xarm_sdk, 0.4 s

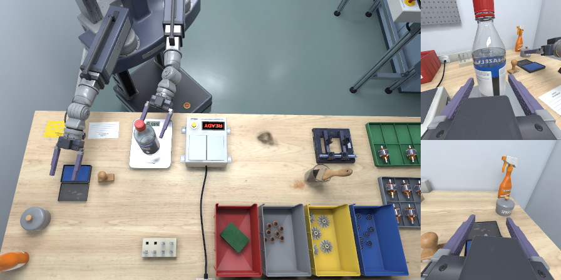R 394 -717 94, 51 -80 -31, -84 -54 1, 72. L 495 -380 118, 43 -88 -21, -90 -44 0, 80. Camera 909 -525 1104, -22 27 -94, 71 71 4
right.set_servo_cartesian([393.9, -716.8, 94.4, 178.6, -72.0, -56.1])
right.set_gripper_position(768)
left.set_servo_cartesian([494.9, -379.5, 118.4, 178.9, -77.9, -62.9])
left.set_gripper_position(850)

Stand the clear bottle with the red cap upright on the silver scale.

right.set_servo_cartesian([394.1, -716.8, 94.1, 178.6, -72.0, -56.0])
left.set_servo_cartesian([469.0, -326.8, 118.6, 178.9, -77.9, -63.0])
